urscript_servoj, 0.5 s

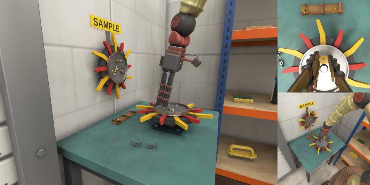R joints 22 16 42 94 12 17 -27, 564 -193 109, 21 -2 -98, -9 -100 0, 22. Torso joints 317. Base. Camera 430 372 260, 39 -90 -21, -92 -39 0
servoj([0.3777, 0.2818, 0.7292, 1.6336, 0.2024, 0.2978, -0.4748])
rq_move(212)
set_torso([0.317])
set_base([0.000, 0.000, 0.0000])

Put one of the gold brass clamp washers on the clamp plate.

servoj([0.3782, 0.2921, 0.7357, 1.6268, 0.2095, 0.2880, -0.4827])
rq_move(219)
set_base([0.000, 0.000, -0.0003])
